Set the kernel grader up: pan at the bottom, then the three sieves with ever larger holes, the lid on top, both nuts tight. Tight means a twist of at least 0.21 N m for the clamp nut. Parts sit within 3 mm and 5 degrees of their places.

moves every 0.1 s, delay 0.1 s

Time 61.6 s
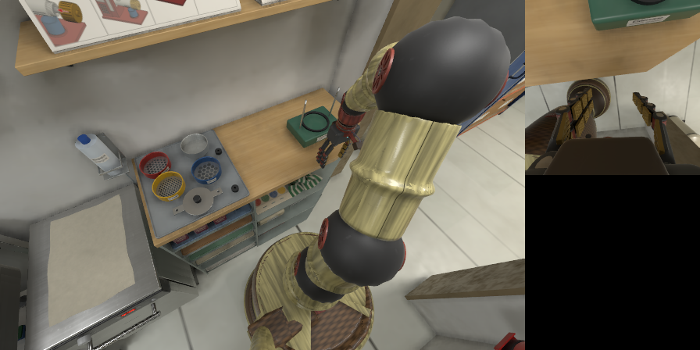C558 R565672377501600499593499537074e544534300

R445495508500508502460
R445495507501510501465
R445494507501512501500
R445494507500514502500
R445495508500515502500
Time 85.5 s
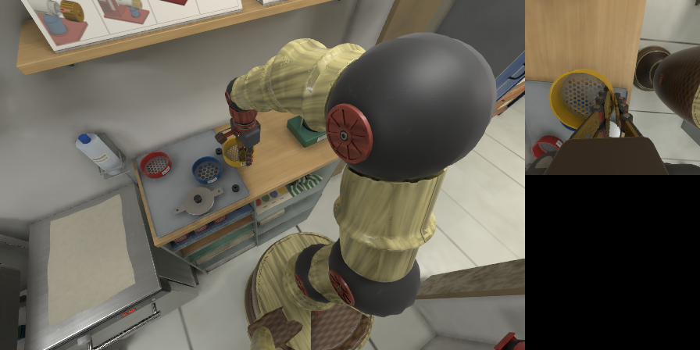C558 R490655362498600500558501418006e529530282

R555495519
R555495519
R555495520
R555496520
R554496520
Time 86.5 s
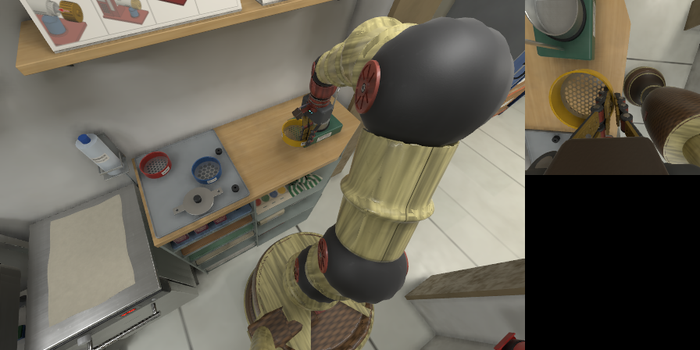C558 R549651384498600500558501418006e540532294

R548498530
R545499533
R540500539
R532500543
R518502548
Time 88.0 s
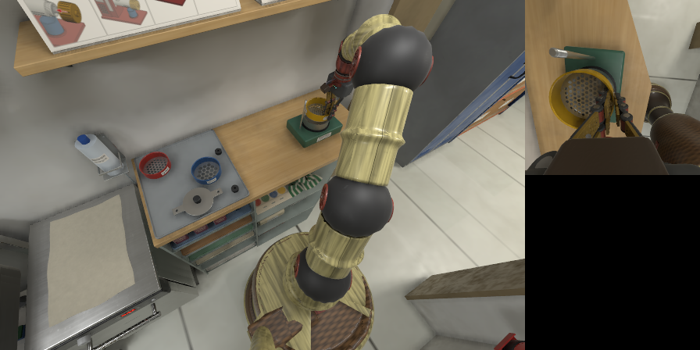C558 R573660423499600501558501418006e550548328

hold
R498497498
hold
hold
hold
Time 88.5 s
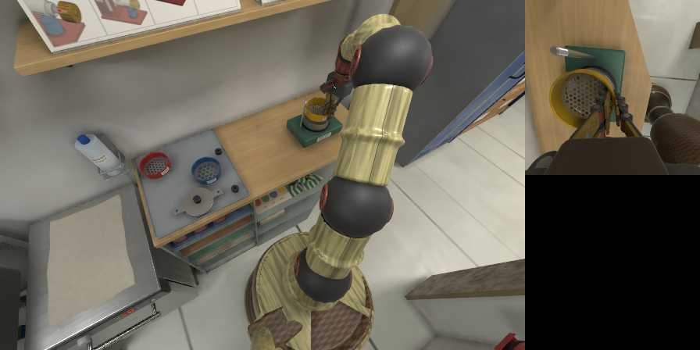C558 R572660423499600501558501418006e550548328

hold
R499503498501499501500
R499507497502499501500
R499508497502500501500
R499505499502500501500
R499504499
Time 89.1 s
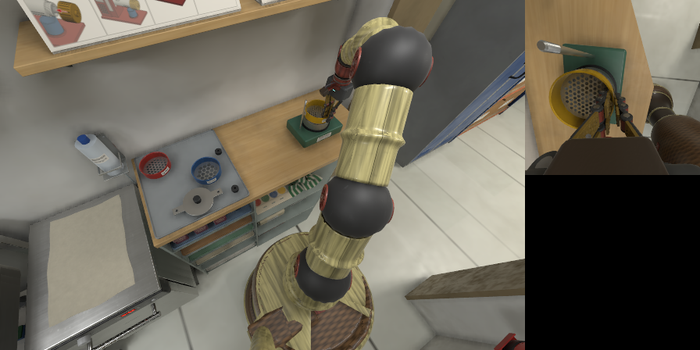C558 R572663423498600503558503419006e551549328

R499504499500500500500
R499503498498500498500
R500501498496500496500
R500501498495499496500
R500501498495499497500
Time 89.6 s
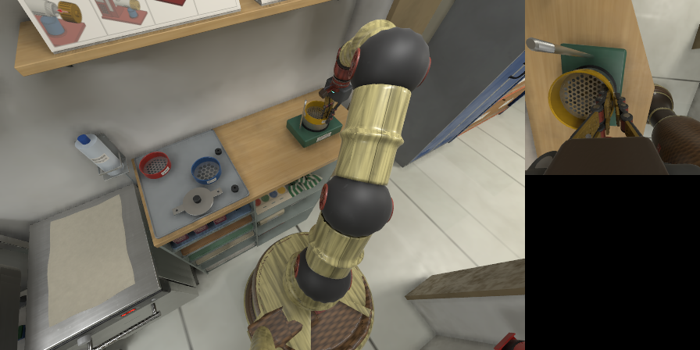C558 R572664423500600500558500419006e550550331

R500502497497501497500
R499501497499502498500
R499501497499501499500
R500501498499499499500
R501501499499496499500
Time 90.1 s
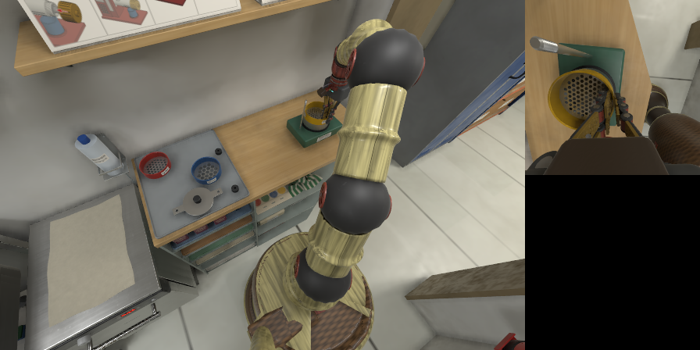C558 R572665423502600498558497419006e550550331

R502501499499494499500
R502501499498495499500
hold
hold
R500500498500499500500
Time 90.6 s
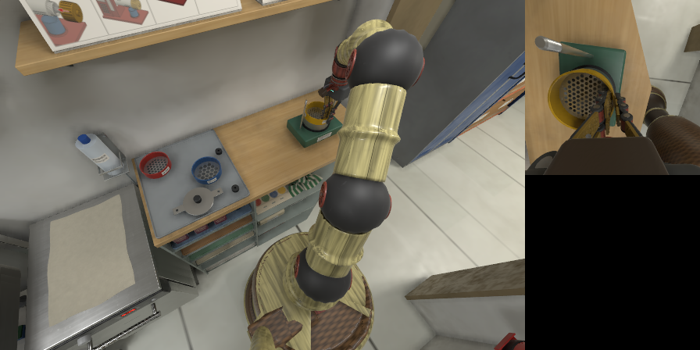C558 R573664423502600497561497420006e551551332

R500499498501500501518
R500499498501500501500
hold
hold
hold
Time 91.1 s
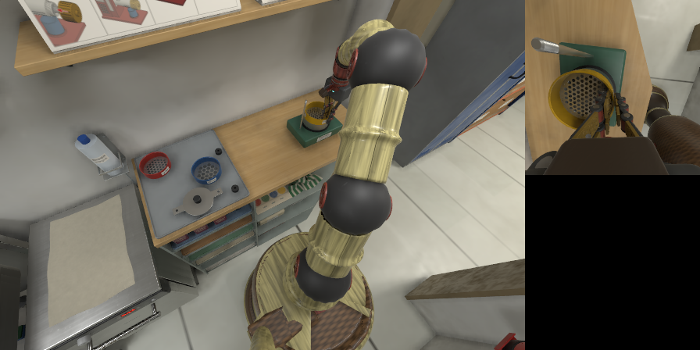C558 R573665423500600499560499420012e551550331

hold
hold
hold
R499498499
hold
hold
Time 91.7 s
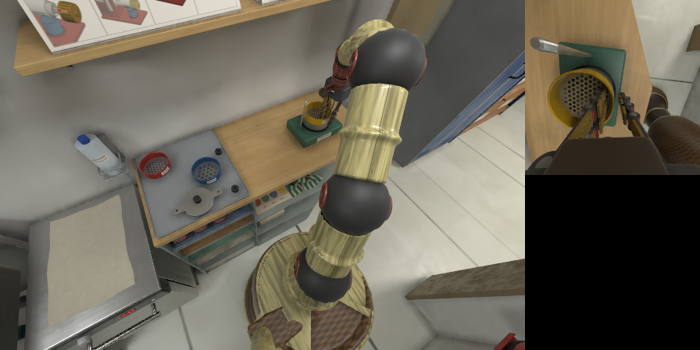C558 R573665423500600498560499420025e550550331

R499486498
R499473498500500500505
R495466495
R488469489
R475474480
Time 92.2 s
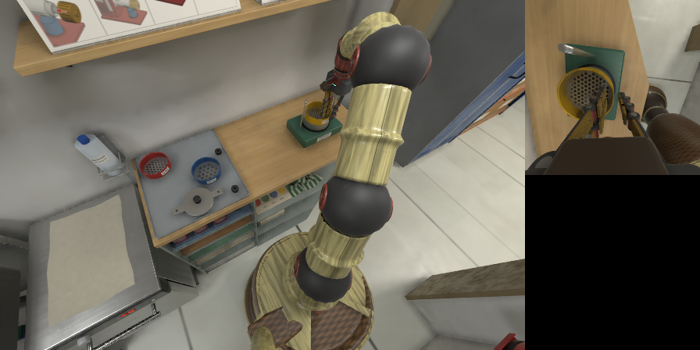C558 R571655422500600499560499420025e548546326

R463480472
R455488468
R453493468500501500500
R452496470
R450498473
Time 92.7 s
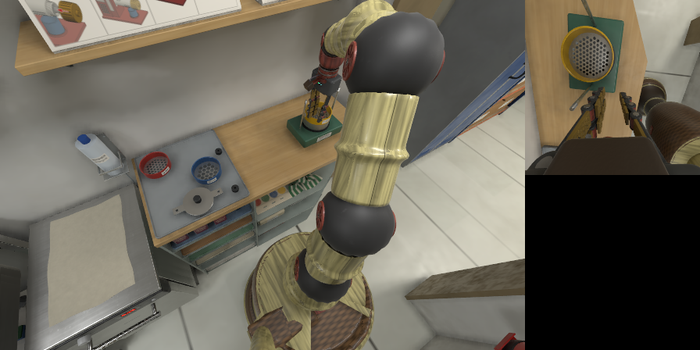C558 R551648408501600499560499420030e539537311

R449500475
R448501476
R447501478500500501500
R446502479
R446503480
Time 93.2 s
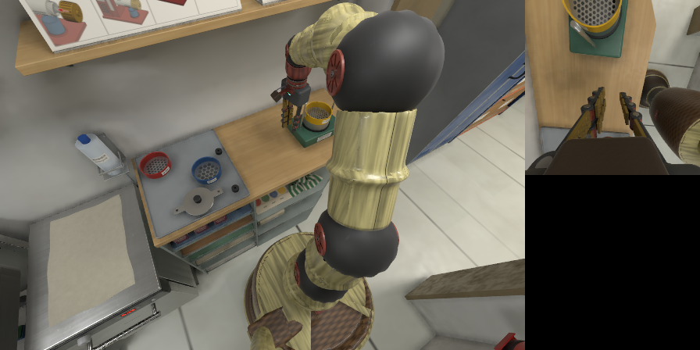C558 R523648397502600500560499420030e531534302

R446504482
R446505483500501502500
R446505484
R446504485
R445505485
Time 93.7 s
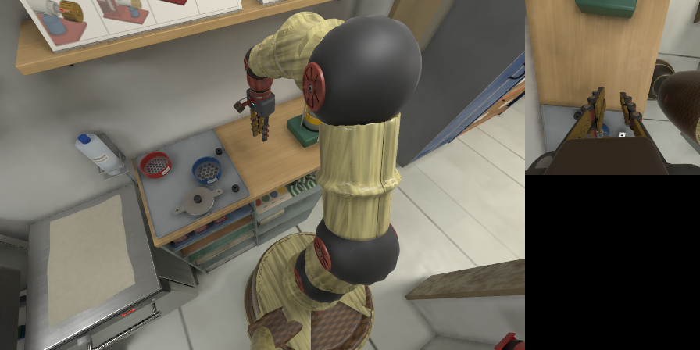C558 R498651389501600500559499419030e525534299

R445505486
R446505486
R446505486
R446506487500501502500
R445506487
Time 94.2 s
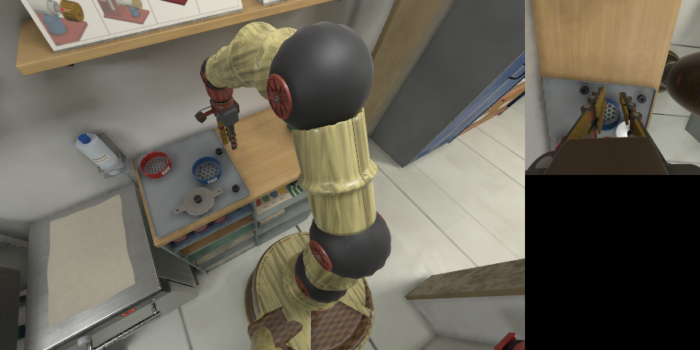C558 R469654382501600500559499419030e515536301

R445506488
R446506488
R446506488
R446507488
R446508488
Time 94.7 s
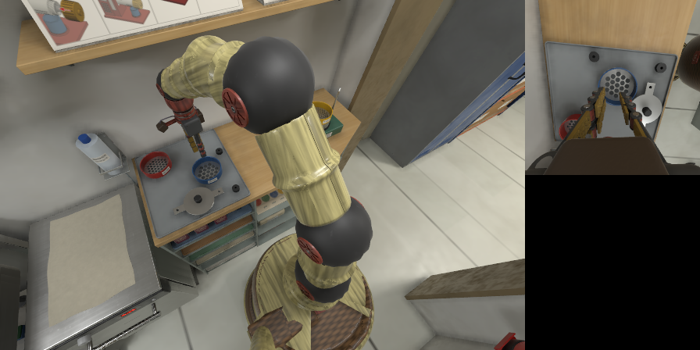C558 R437658375501600500558499419030e499543306

R446508489
R446509489
R447511489
R450513489
R459516491
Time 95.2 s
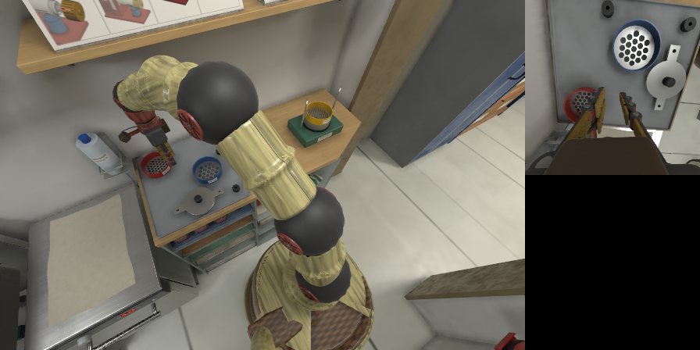C558 R409664369501600500558499419030e482553309

R470517494
R483515497
R493511498
R500505499
hold
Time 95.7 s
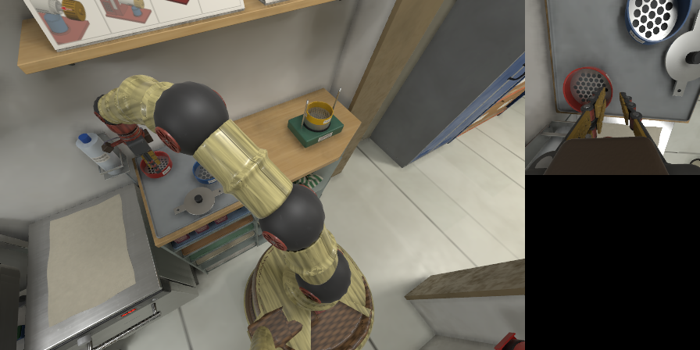C558 R398672367501600500558499419030e476558311

hold
R501499500500501500500
R501501500
R501509502
R502517503
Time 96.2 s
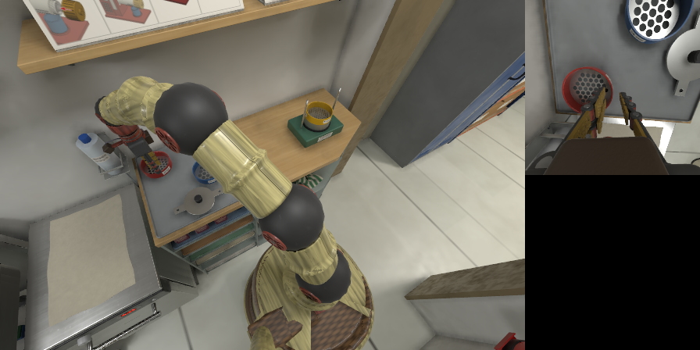C558 R397673367500600500558500418030e475559311

R502522503
R501521501
R501517500
R501510499501500501500
R502503499
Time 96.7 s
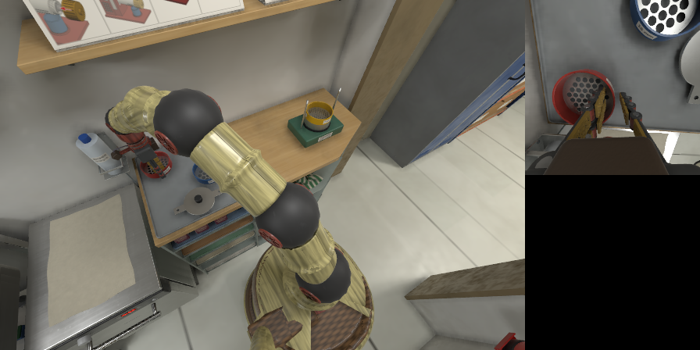C558 R397684368500600500558500418030e472563313

R502499499
hold
R501499500500500500471
hold
hold
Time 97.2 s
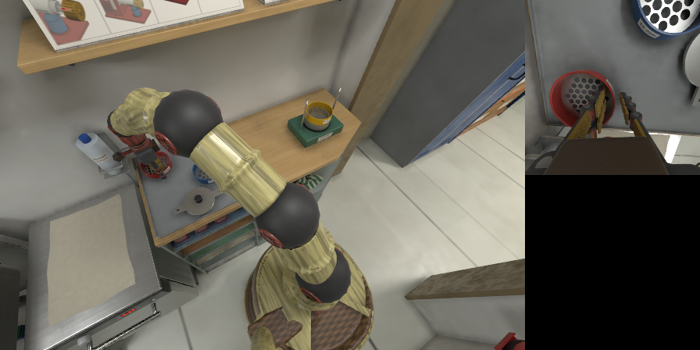C558 R397685368500600500558500418030e472563314

hold
hold
hold
hold
hold
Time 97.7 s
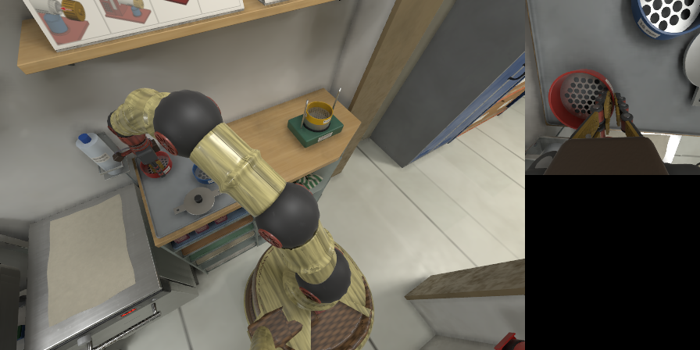C558 R397685368500600500558500418007e472563314

hold
hold
hold
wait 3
R503497500
hold
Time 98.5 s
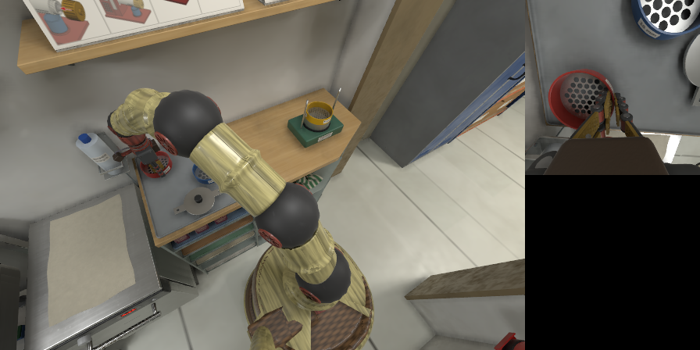C558 R397685368500600500558500418006e472564314

hold
hold
R504487500
R509476500
R524470501
